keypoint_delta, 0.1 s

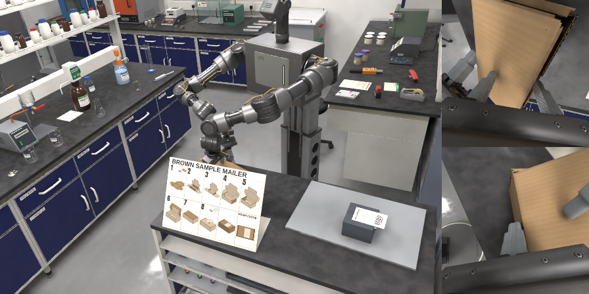R -39 1041 1482, 27 76 -59, -68 -28 -68, 0. L -113 1005 1394, 1 92 38, -69 28 -67, 70. Base. Camera 1995, -5 54 84, 100 9 0

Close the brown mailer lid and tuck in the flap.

R500500500503501502496499496 L503498505483500479498508495
